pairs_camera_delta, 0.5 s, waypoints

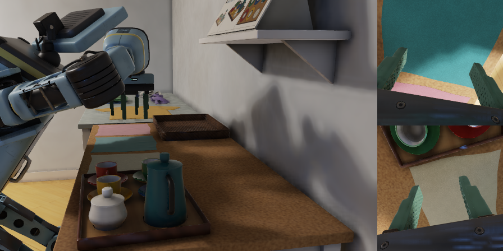R -158 -31 1086, 0 98 20, -98 4 -19, 50. L -262 -55 1507, 0 98 20, -98 4 -19, 86. Base. Camera 378, 0 -98 -20

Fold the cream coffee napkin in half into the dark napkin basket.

R: position x=-1 y=+6 z=+2 grip=+3 | L: position x=+2 y=+4 z=-7 rotation rx=-0.2 ry=-0.1 rz=+0.0 grip=-3 | base forward=+0 left=+0 turn_left=+0.0
